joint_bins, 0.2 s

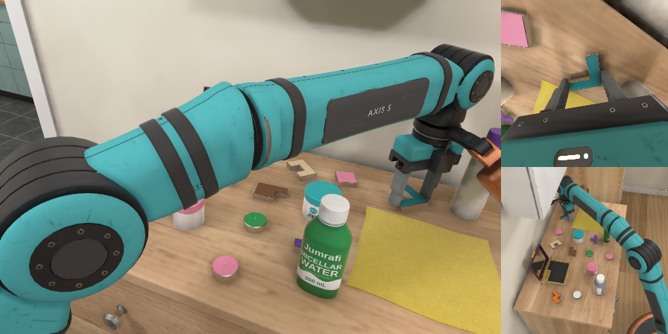R joints 45 29 59 0 92 102, 682 -622 20, 0 0 -100, 54 -84 0, 59. Camera 92 -449 404, 82 18 -54, 25 -97 5

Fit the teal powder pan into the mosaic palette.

128 129 121 128 134 128 123
